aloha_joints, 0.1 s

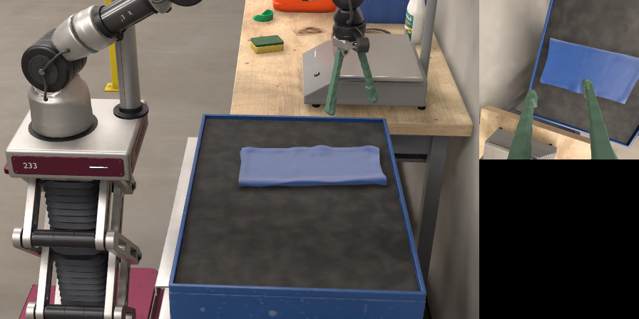R joints -79 50 7 48 -9 76 56, 150 690 1101, 5 9 -99, 49 -87 -6, 96. Torso joints 228. Camera 1754 523 1889, -86 -4 -51, -5 100 0
[-1.379, 0.876, 0.127, 0.841, -0.153, 1.332, 0.974, 1.00, 0.228]

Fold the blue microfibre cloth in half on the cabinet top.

done
